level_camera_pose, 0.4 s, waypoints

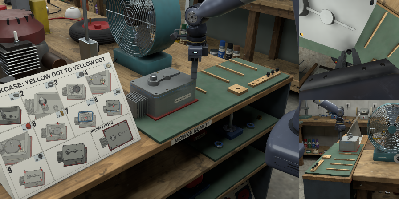R 166 526 1171, 1 100 0, 16 -1 99, 20. Base. Camera 653, 0 48 88, 100 0 0
R541631543501600500516499599020 B500500500

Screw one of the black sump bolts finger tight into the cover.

R541631543501600500517499599009
